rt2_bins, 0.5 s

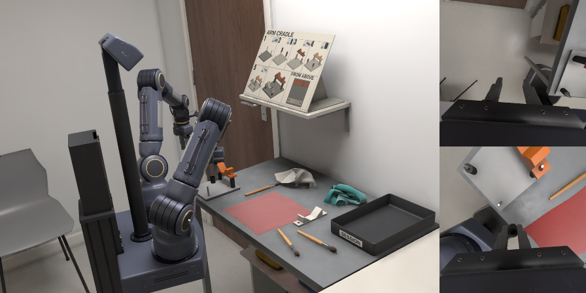R 292 181 116, 0 0 -100, 94 -35 0, 18. L 266 549 121, 0 -1 -100, 26 -96 0, 43. Base. Camera -104 -1548 913, 23 91 -35, 95 -28 -11

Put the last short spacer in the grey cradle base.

0 119 169 116 127 128 146 231 128 128 128 128 128 128 154 128 128 128
